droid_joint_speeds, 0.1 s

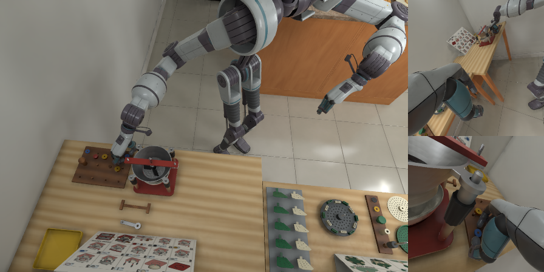R joints -34 6 72 111 30 -62 27, -58 -801 9, 1 -1 -100, 14 -99 1, 16, tips 24 33 133, 26 84 135, 9 54 92. L joints 77 52 -75 133 85 -60 -15, 414 24 225, -2 -2 -100, 2 100 -2, 23, tips 21 -28 153, 22 -88 154, 9 -54 93. Torso joints 544. Base. Camera 552 -855 1113, -36 34 -87, 64 77 3

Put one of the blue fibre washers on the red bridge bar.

[-0.02, 0.01, 0.02, 0.06, 0.01, -0.06, 0.02, 0.87, 0.001, 0.009, 0.000, 0.000, -0.017, 0.001, 0.000, 0.000, 0.000, 0.00, 0.00, 0.00, 0.00, 0.00, 0.00, -0.01, 0.80, 0.000, 0.000, 0.000, 0.000, 0.000, 0.000, 0.000, 0.000, 0.000, 0.000, 0.000, 0.000, 0.00]
